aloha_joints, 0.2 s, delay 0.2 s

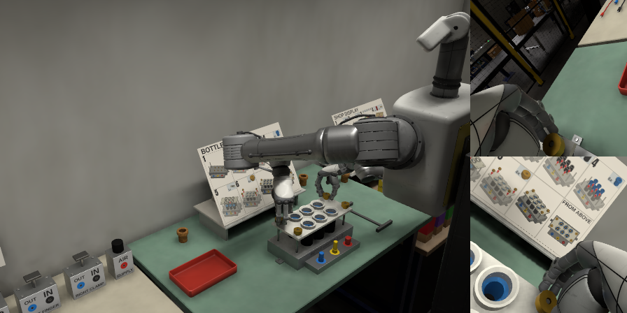R joints 16 34 -55 126 -2 -88 66, 486 -135 145, 0 0 -100, 100 0 0, 28, tips 15 29 134, 26 71 135, 8 75 136, -11 47 60. L joints 68 32 -87 99 99 -98 -132, 490 121 146, 0 0 -100, 84 -55 0, 28, tips 15 -28 134, 26 -73 136, 7 -73 135, -11 -47 60. Torso joints 914. Base. Camera -433 1122 1016, 69 -59 -42, -66 -75 -1
[1.195, 0.561, -1.514, 1.723, 1.723, -1.715, -2.310, 0.27, 0.015, -0.028, 0.134, 0.026, -0.073, 0.136, 0.007, -0.073, 0.135, -0.011, -0.047, 0.060, 0.276, 0.595, -0.968, 2.196, -0.030, -1.535, 1.160, 0.27, 0.015, 0.029, 0.134, 0.026, 0.071, 0.135, 0.008, 0.075, 0.136, -0.011, 0.047, 0.060, 0.914, 0.000, 0.000, 0.000]

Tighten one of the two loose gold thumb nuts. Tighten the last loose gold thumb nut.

[1.111, 0.679, -1.387, 1.692, 1.876, -1.491, -1.856, 0.30, 0.015, -0.026, 0.134, 0.026, -0.075, 0.136, 0.007, -0.074, 0.135, -0.011, -0.044, 0.066, 0.466, 0.923, -1.084, 2.206, 0.497, -0.936, 0.540, 0.31, 0.014, 0.026, 0.134, 0.026, 0.074, 0.135, 0.007, 0.076, 0.136, -0.011, 0.045, 0.065, 0.913, 0.000, 0.000, 0.000]
